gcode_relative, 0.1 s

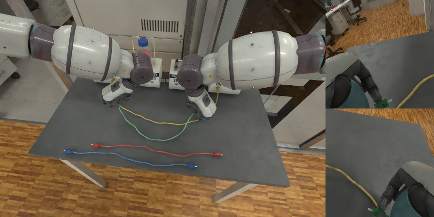R 591 -83 51, 27 24 -93, -47 -81 -35, 0, tips 24 42 133, 27 69 136, 9 56 79. L 599 271 52, 15 9 -98, 47 -88 -1, 0, tips 25 -42 133, 27 -69 135, 9 -55 79. Base. Head 7 53. Camera 163 9 630, 60 7 -80, 12 -99 0

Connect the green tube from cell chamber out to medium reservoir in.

T1 G91 G1 X4.9 Y0.0 Z0.2 A0.5 B-0.8 C2.1 S0.0
T2 G91 G1 X5.1 Y-2.9 Z0.2 A-0.2 B0.1 C-2.0 S0.0
